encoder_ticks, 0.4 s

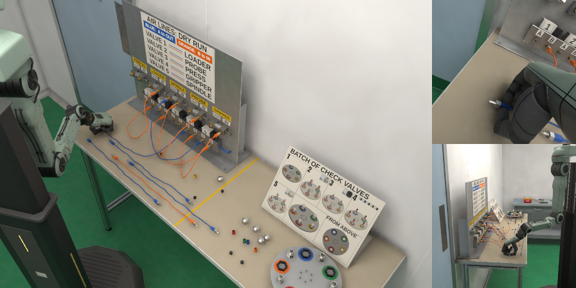R joints -12 -4 96 -25 -61 59, 556 48 -3, 11 14 -98, 80 -60 0, 3, tips 22 39 128, 24 70 131, 8 52 89, -13 48 80. Torso joints 792. Base. Camera -844 -903 1464, 69 18 -70, 25 -97 0
1909,1998,3138,1768,1354,2717,3,22,39,128,24,70,131,8,52,89,-13,48,80,792,0,0,2048

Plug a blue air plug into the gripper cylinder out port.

1909,1998,3143,1769,1350,2714,0,24,57,119,27,53,120,8,52,83,-13,48,74,792,0,0,2048
